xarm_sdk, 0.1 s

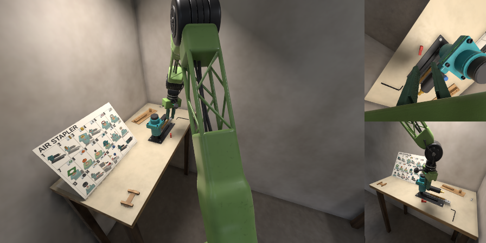R 829 -97 136, -3 17 -99, -18 97 17, 27. Base. Head -23 35. Camera 21 160 707, 75 -32 -57, -39 -92 0
arm.set_servo_cartesian([828.6, -97.0, 136.5, 170.2, 0.2, -169.6])
arm.set_gripper_position(217)
base.move(0.0, 0.0, 0.0)
head.move(-23.1, 35.1)

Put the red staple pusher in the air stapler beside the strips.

arm.set_servo_cartesian([813.5, -93.1, 101.7, 169.1, 0.2, -184.5])
base.move(-0.1, 0.1, 0.0)
